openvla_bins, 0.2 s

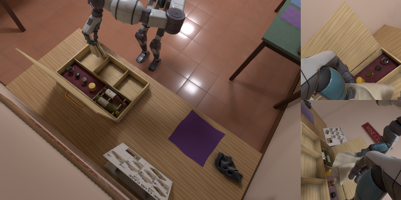R -406 -508 1400, -44 74 51, 29 65 -70, 55, tips 21 20 153, 30 95 154, 6 96 154. L -366 -388 1279, 6 49 87, 61 -71 36, 0, tips 21 -50 151, 30 -69 153, 6 -68 153. Base. Camera 2197, 8 -40 -91

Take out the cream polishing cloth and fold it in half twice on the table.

137 134 128 127 100 131 114 128 129 128 128 128 128 128 128 128 128 128 128 128 128 128 0 128 128 128 128 128 128 128 128 128 128 128 128
